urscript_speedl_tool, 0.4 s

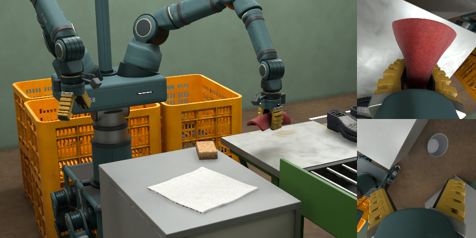R -319 500 1698, 0 100 0, -33 0 -94, 87. L 307 635 1983, -1 100 1, -58 -1 81, 29. Camera 722, -1 29 96, 100 2 0

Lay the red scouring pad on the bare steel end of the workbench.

speedl(in_tool([0.000, 0.000, 0.000, 0.00, 0.00, 0.00]), a=5) # right
rq_move(1) # right
speedl(in_tool([-0.091, -0.028, 0.124, 0.01, 0.00, 0.00]), a=5) # left
rq_move(176) # left
